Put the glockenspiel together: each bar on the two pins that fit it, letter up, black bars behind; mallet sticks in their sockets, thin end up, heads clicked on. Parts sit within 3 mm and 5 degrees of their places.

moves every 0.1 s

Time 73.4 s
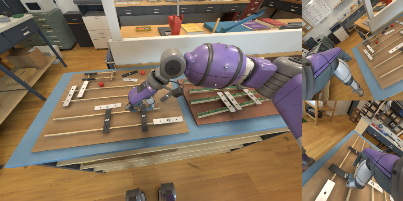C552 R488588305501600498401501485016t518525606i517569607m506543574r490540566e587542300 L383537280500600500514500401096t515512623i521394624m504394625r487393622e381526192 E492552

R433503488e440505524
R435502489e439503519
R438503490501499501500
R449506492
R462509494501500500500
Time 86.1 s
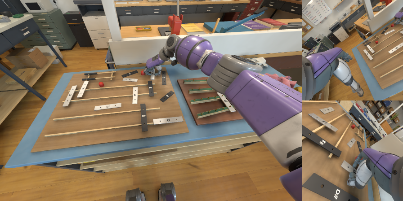C552 R505600380500599516400500506010t517529607i518563608m507544567r490540558e558545308 L383537280500600500514500401096t515512623i521394624m504394625r487393622e381526192 E492552

R500494500
R500490500
R500488500t501507496m500501498r500501499
R500487500
R500491500e503492501
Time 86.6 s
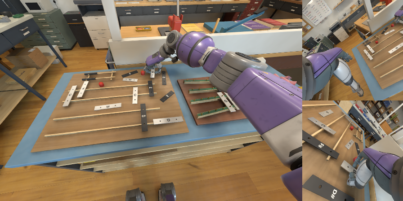C552 R505596380500599516400499506010t518529607i518563608m507544564r490542557e560543308 L383537280500600500514500401096t515512623i521394624m504394625r487393622e381526192 E492552

R500496500r500501499
hold
hold
R509492496500499500500
R519486490
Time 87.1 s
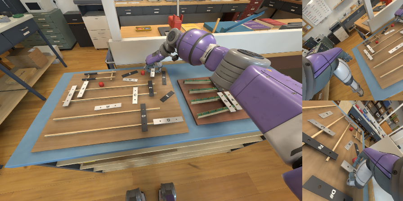C552 R505594380500599516400500506010t518529607i518564608m507545563r490543556e562541308 L383537280500600500514500401096t515512623i521394624m504394625r487393622e381526192 E492552

R536486482500498500500
R548492474500497500500
R556496471500496500500
R559498469500496500500e558498472
R559498468499496500500
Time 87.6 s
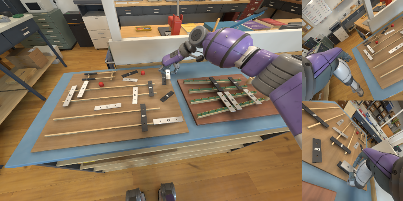C552 R529589367500599517400500501010t518529607i518564608m507545563r490543556e589540299 L383537280500600500514500401096t515512623i521394624m504394625r487393622e381526192 E492552

R558498469499496500500
R560499468499496500500
R559499469499496500500
R559499469499496500500
R558498470499496500500e530490464
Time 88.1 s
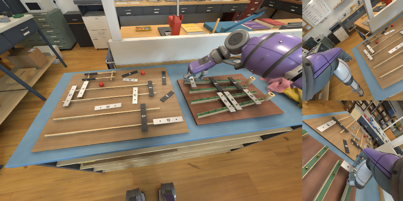C552 R559588351499599517400500494010t518529607i518564608m507545563r490543556e611539281 L383537280500600500514500401096t515512623i521394624m504394625r487393622e381526192 E492552

R558498469499496500500
R560498469499497499500
R559499469499497499500
R559498469499496500500
R558498470499496500500
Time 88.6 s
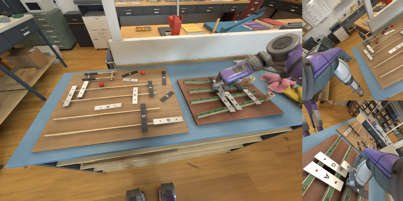C552 R588587335498599516401500488010t518529607i518564608m507545563r490543556e622533262 L383537280500600500514500401096t515512623i521394624m504394625r487393622e381526192 E492552

R554500472499496500500
R543506478
R529511484500498499500
R515509492
hold
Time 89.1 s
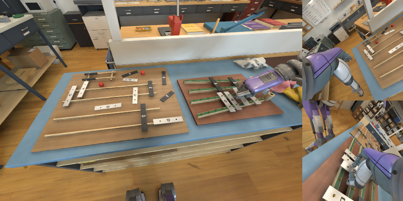C552 R607590325498599516401501484010t518529607i518564608m507545563r490543556e625531254 L383537280500600500514500401096t515512623i521394624m504394625r487393622e381526192 E492552

hold
Rt499506497
hold
R499501499499500501500
hold
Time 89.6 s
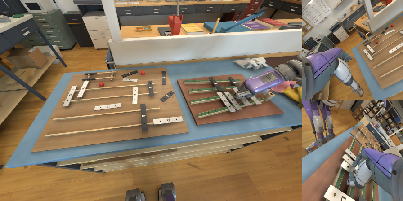C552 R607590325498599516401501484010t518529607i518564608m507545563r490543556e625531254 L383537280500600500514500401096t515512623i521394624m504394625r487393622e381526192 E492552

R499501499
hold
hold
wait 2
R501501500500501500500
R501503500
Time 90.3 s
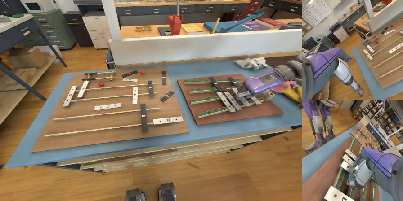C552 R607591325498599515401500484010t518529607i518564608m507545563r490543556e625531254 L383537280500600500514500401096t515512623i521394624m504394625r487393622e381526192 E492552

R500505499500501500500
R500507500
R500508500
R500506500
hold
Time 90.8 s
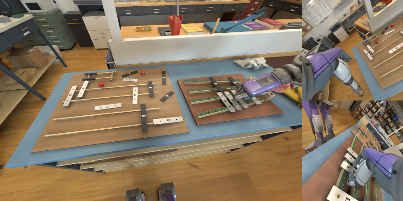C552 R607594325498599515401500485010t518529607i518564608m507545563r490543556e625531254 L383537280500600500514500401096t515512623i521394624m504394625r487393622e381526192 E492552

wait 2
R500499500t500503498i501496498
Rt501500500i500499500
R500498500t500499500i500501500
R500497500t500498500i500502500
R500494500t499497500i499503500
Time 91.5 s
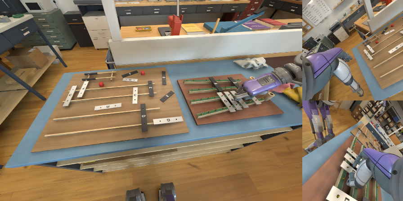C552 R607593325498599515401500485012t518528607i518565608m507545563r490543556e625531254 L383537280500600500514500401096t515512623i521394624m504394625r487393622e381526192 E492552

R500491500t499497500i499504500m500499505r500498504
R500488500m500498507r500499505
R498486500m500498507r500499506
R488485501m500500506r500499506
R475485502
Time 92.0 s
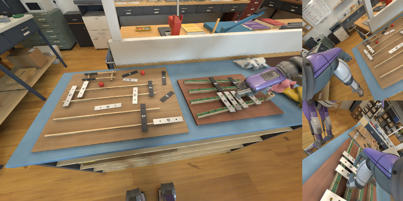C552 R605587325498599515401500485015t517525607i517568608m507543571r490541563e625530253 L383537280500600500514500401096t515512623i521394624m504394625r487393622e381526192 E492552

R457491504500501500500m500501503r500499503
R442497506500502501500
R434502506500502501500
R431503505500502501500
R429503505501502501500e492506522
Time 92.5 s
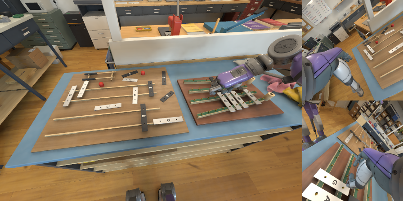C552 R574586328498599515401500488016t517525607i517568608m507544574r490540566e624532258 L383537280500600500514500401096t515512623i521394624m504394625r487393622e381526192 E492552

R429503505501502501500
R429502506501502501500
R430503506
R430502506500502501500
R431502506501502501500e472510539
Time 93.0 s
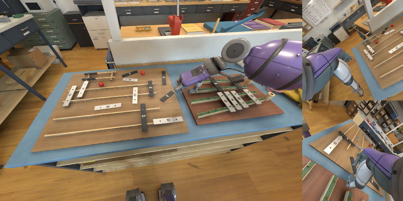C552 R537587331498599515400499491016t517525607i517568608m507544574r490540566e615537274 L383537280500600500514500401096t515512623i521394624m504394625r487393622e381526192 E492552

R430502505501502501500e467508540
R431502506e463508539
R430503506501502501500e457508539
R432504506e454507536
R431503505501502501500e450506533
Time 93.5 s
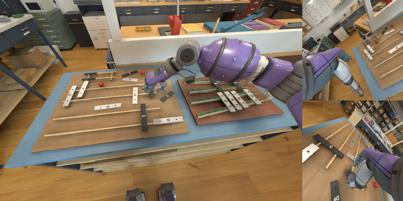C552 R505588334498599516400499494016t517525607i517568608m507544574r490540566e595541295 L383537280500600500514500401096t515512623i521394624m504394625r487393622e381526192 E492552

R435503505e449505528
R446506505501502500500
R461509504
R480507503
R494503502500500501500
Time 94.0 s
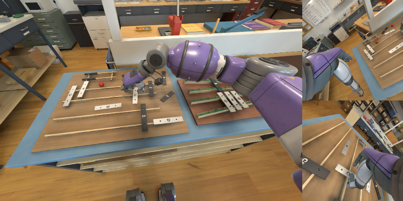C552 R481591336498599517400499496016t517525607i517568608m507544574r490540566e575544304 L383537280500600500514500401096t515512623i521394624m504394625r487393622e381526192 E492552

hold
R501500500
R501502500
R501508500
R501515500
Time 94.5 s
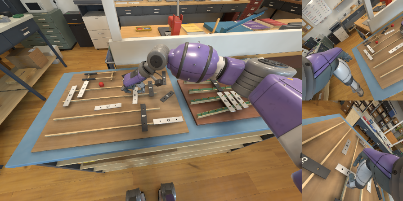C552 R481593336497599517400498496016t517525607i517568608m507544574r490540566e575545304 L383537280500600500514500401096t515512623i521394624m504394625r487393622e381526192 E492552

R500516500
R500513500501500500500
R500510500
R500509500
R500506500
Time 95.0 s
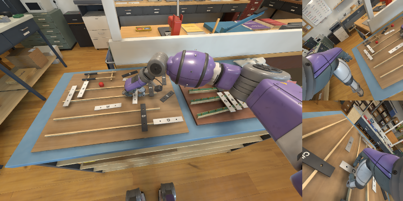C552 R481599336497598517400498496016t517525607i517568608m507544574r490540566e575548303 L383537280500600500514500401096t515512623i521394624m504394625r487393622e381526192 E492552

hold
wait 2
Rt501505500i501494500
hold
Ri501494500
Rt499498499i500499499
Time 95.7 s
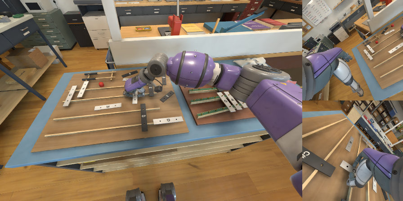C552 R481599336497598518400498496010t518528607i518564609m507544574r490540566e575549303 L383537280500600500514500401096t515512623i521394624m504394625r487393622e381526192 E492552

Rt499501498i500497498m500500499r500500499
Rt500505498i501495497m500500497r500500497
Rt501504498i501496498
Rm500500497r500500497
R500498500t500504498m500500497r500500497
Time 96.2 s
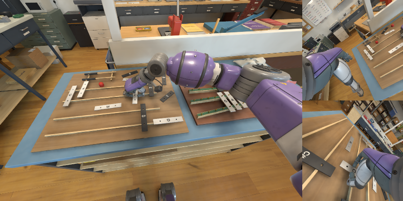C552 R481599336497598518400498496010t518529606i518564608m507544571r490540563e575549303 L383537280500600500514500401096t515512623i521394624m504394625r487393622e381526192 E492552

R500493500i501494497m500500497
R500488501t500506498i501491497m500500497r500500497
R500486500
R500489500m500500497r500501497
hold
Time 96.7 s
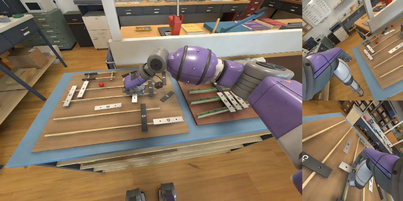C552 R481595336497598518400498496010t518529607i518563608m507544567r490540559e575546304 L383537280500600500514500401096t515512623i521394624m504394625r487393622e381526192 E492552

R500498500t500507496m500500497
Rm500501498r500501499
hold
R505496500e505494500
R514488499m500501499r500501499
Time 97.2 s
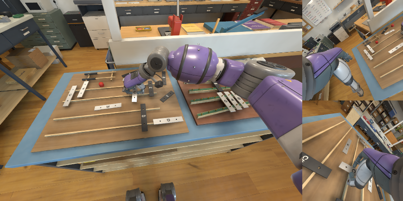C552 R482593336497598517400498496010t518529607i518563609m507545564r490542556e576545304 L383537280500600500514500401096t515512623i521394624m504394625r487393622e381526192 E492552

R530484499498500500500
R548487498497499499500
R562494497496498499500
R567497496496498499500
R569499496495498499500e545493469
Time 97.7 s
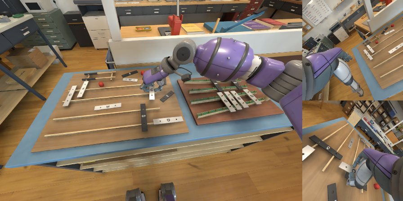C552 R506588334498599513400498494011t518529607i518563609m507546563r490543556e595542295 L383537280500600500514500401096t515512623i521394624m504394625r487393622e381526192 E492552

R570499496495498499500e541491468
R570498497496498500500e537491467
R569498496496498499500e532492467
R569499496495498499500e526492470
R569499496495497499500e523492470
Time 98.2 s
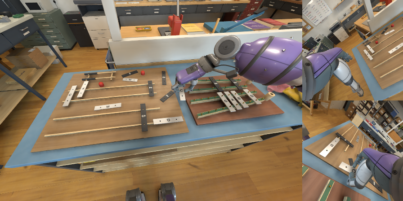C552 R541587332498600507400499491011t518529607i518563609m507546563r490543556e613538278 L383537280500600500514500401096t515512623i521394624m504394625r487393622e381526192 E492552

R570499497495497499500e519492473
R568498497496498499500
R568499497496498498500
R568499496496498498500
R570499496495498499500
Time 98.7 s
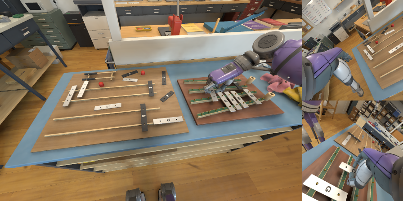C552 R576586329499600500401499487011t518529607i518563609m507546563r490543556e620534267 L383537280500600500514500401096t515512623i521394624m504394625r487393622e381526192 E492552

R570499496495498499500
R567499497496498498500
R565500497496498498500
R557504497496498498500e494499513
R544511498
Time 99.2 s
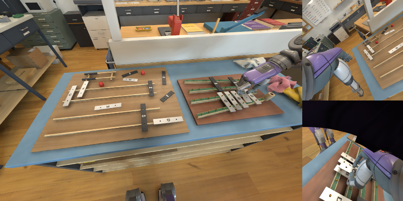C552 R609586327500600493401499484010t518529607i518563609m507546563r490543556e620534267 L383537280500600500514500401096t515512623i521394624m504394625r487393622e381526192 E492552

R525512499
R511508499
R503503500499500499500
hold
hold
